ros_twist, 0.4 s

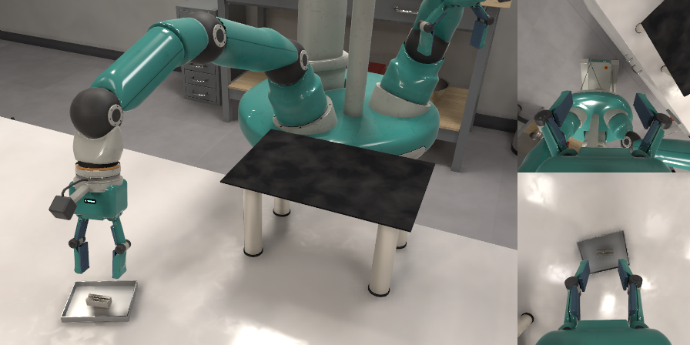R 513 -680 63, 28 -16 -95, -50 -86 0, 48. L 437 -41 299, 0 0 -100, 0 -100 0, 96. Camera 1159 -648 604, -80 28 -53, 33 94 -1

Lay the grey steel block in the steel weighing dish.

right_twist: {linear: {x: -0.030, y: 0.025, z: 0.091}, angular: {x: 0.00, y: 0.00, z: 0.00}}
right_gripper: {position: 0.048}
left_twist: {linear: {x: 0.000, y: 0.000, z: 0.000}, angular: {x: 0.00, y: 0.00, z: 0.00}}
left_gripper: {position: 0.096}
